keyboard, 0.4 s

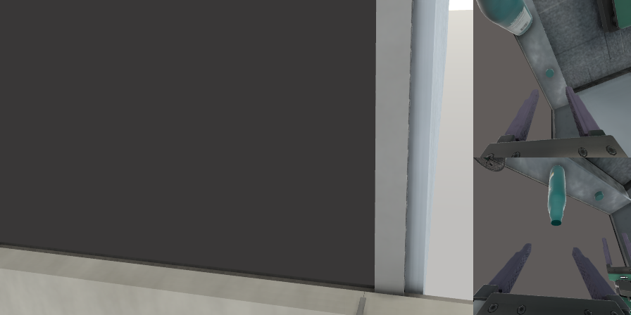R -96 707 1715, 7 67 -74, 100 -4 6, 80. L 144 798 1609, 0 100 1, 59 -1 81, 52. Camera 1185, -3 39 92, 100 8 0

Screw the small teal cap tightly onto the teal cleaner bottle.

R> d10 f9 s10 k10 q4 j1 L> d4 f37 s16 q15
